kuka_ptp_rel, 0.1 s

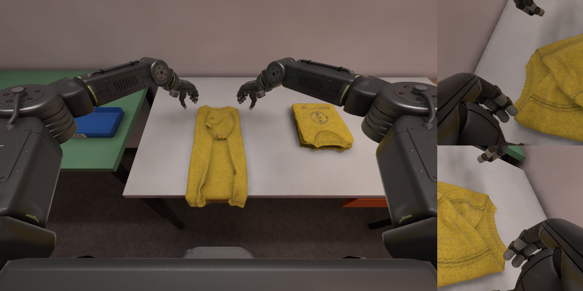R joints 87 29 -101 66 99 -41 -11, 659 -108 922, -1 0 -100, 71 70 0, 37, tips 13 15 104, 18 64 105, 3 64 105, -11 65 102, -24 67 92. L joints 86 29 -99 64 100 -42 -15, 664 117 922, 0 0 -100, -70 71 0, 34, tips 13 -16 105, 17 -63 106, 4 -63 105, -11 -64 102, -23 -65 92. Torso joints 723. Base. Head 0 54. Camera 128 0 1383, 58 0 -82, 0 -100 0

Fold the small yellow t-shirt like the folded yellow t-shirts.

R: PTP_REL {A1 0.49, A2 -1.92, A3 -1.19, A4 -2.22, A5 -0.63, A6 0.84, A7 2.85}
R: GRIP(57.5)
L: PTP_REL {A1 0.34, A2 -2.28, A3 -0.56, A4 -2.73, A5 -0.97, A6 0.13, A7 3.30}
L: GRIP(56.8)
L: SET_thumb({thumb_x -0.1, thumb_y 0.9, thumb_z 0.0})
L: SET_index({index_x 0.0, index_y -1.2, index_z 0.1})
L: SET_middle({middle_x 0.0, middle_y -1.0, middle_z 0.1})
L: SET_ring({ring_x 0.0, ring_y -2.0, ring_z 0.0})
